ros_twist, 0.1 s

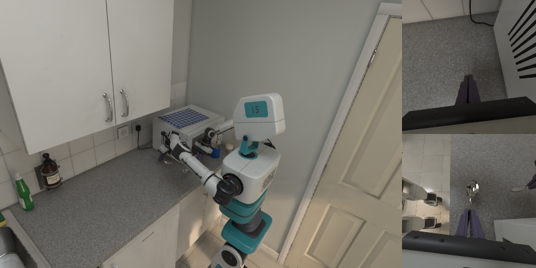R 449 -80 70, 7 41 -91, 98 -18 0, 7. L 687 12 59, 43 2 -90, 4 -100 0, 1. Camera -302 992 1031, 50 -73 -47, -79 -60 10

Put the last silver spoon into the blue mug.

right_twist: {linear: {x: -0.001, y: 0.000, z: 0.016}, angular: {x: 0.00, y: 0.00, z: 0.00}}
right_gripper: {position: 0.000}
left_twist: {linear: {x: -0.006, y: 0.000, z: 0.012}, angular: {x: 0.00, y: 0.00, z: 0.00}}
left_gripper: {position: 0.000}
